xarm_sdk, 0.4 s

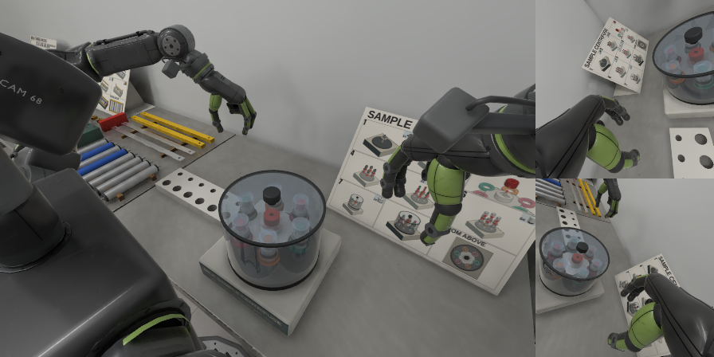R 351 -283 315, 0 0 -100, 66 75 0, 63, tips 15 8 125, 24 85 126, 6 85 125, -10 40 66, -21 39 59. L 442 165 244, 0 0 -100, -60 80 0, 50, tips 15 -15 124, 24 -79 125, 7 -79 125, -10 -40 66, -21 -39 59. Base. Camera 67 -307 550, 57 54 -62, 67 -74 -3
right.set_servo_cartesian([350.8, -283.0, 315.0, 179.8, -0.1, 138.7])
right.set_gripper_position(556)
right.move_thumb(14.7, 7.5, 124.8)
right.move_index(23.9, 85.5, 125.5)
right.move_middle(5.8, 85.2, 125.2)
right.move_ring(-9.8, 40.1, 66.2)
right.move_little(-21.0, 38.8, 59.2)
left.set_servo_cartesian([442.1, 165.3, 244.0, 179.9, 0.2, -143.0])
left.set_gripper_position(439)
left.move_thumb(15.4, -14.5, 124.1)
left.move_index(24.1, -79.2, 125.3)
left.move_middle(6.6, -79.0, 125.0)
left.move_ring(-9.6, -40.3, 65.9)
left.move_little(-21.5, -38.8, 59.4)
base.move(0.0, 0.0, 0.0)

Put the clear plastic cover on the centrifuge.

right.set_servo_cartesian([351.2, -298.8, 316.2, 179.8, -0.1, 138.5])
right.set_gripper_position(558)
right.move_thumb(14.7, 7.1, 124.4)
right.move_index(23.3, 86.1, 125.2)
right.move_middle(5.9, 85.7, 125.1)
right.move_ring(-9.9, 40.2, 65.9)
right.move_little(-20.7, 38.7, 59.2)
left.set_servo_cartesian([442.3, 165.5, 244.0, 179.9, 0.2, -143.0])
left.set_gripper_position(441)
left.move_thumb(15.4, -14.2, 124.1)
left.move_middle(6.6, -78.8, 124.9)
left.move_ring(-9.6, -40.3, 66.0)
left.move_little(-20.8, -39.3, 59.6)
base.move(-0.1, 0.0, 0.0)
